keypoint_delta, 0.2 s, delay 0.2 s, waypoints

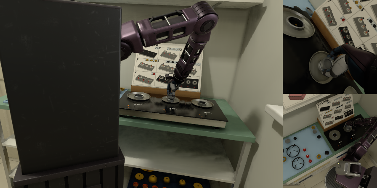R 185 326 943, 2 100 1, -18 0 98, 37, tips 13 13 105, 20 63 106, 5 63 105, -8 36 47, -18 35 43. Base. Camera 417, 2 33 94, 100 -6 0

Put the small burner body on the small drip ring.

R502510501493500512499500484t500516497i499494499m500490497r500500500l501499500 B500500500
